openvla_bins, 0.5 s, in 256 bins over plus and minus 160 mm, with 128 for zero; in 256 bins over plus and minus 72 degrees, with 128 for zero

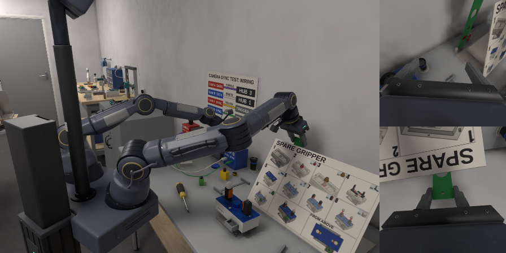R 471 64 1060, 46 73 49, -46 -28 84, 48. L 264 79 1221, 81 59 4, -18 30 -94, 110. Base. Camera 1497, 0 -95 -30

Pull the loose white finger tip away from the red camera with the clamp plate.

126 126 133 127 127 127 88 128 128 128 128 128 128 255 128 128 128
